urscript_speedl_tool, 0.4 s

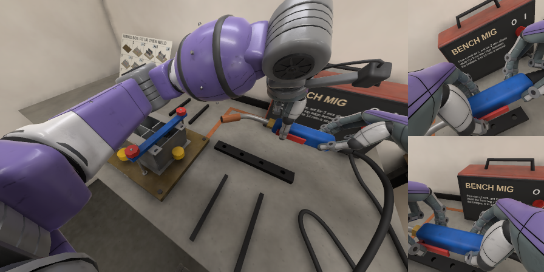R 278 236 218, -51 81 29, 50 0 87, 28, tips 16 25 124, 24 68 125, 5 68 125, -10 43 56. L 202 233 257, 14 98 -11, -51 -3 -86, 40, tips 15 -19 124, 24 -74 126, 7 -74 126, -10 -43 56. Base. Camera 438, 0 71 70, 100 0 0

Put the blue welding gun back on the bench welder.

speedl(in_tool([-0.020, 0.134, 0.084, 0.00, -0.01, 0.02]), a=5) # right
rq_move(221) # right
set_thumb([0.000, 0.000, 0.000]) # right
set_index([0.000, 0.000, 0.000]) # right
set_middle([0.000, 0.000, 0.000]) # right
set_ring([0.000, 0.000, 0.000]) # right
speedl(in_tool([-0.049, -0.137, 0.072, -0.02, 0.02, 0.03]), a=5) # left
rq_move(189) # left
set_thumb([0.004, 0.000, 0.000]) # left
set_index([0.000, 0.000, 0.000]) # left
set_middle([-0.002, 0.002, -0.002]) # left
set_ring([0.000, 0.000, 0.000]) # left
set_base([0.000, 0.000, 0.000])
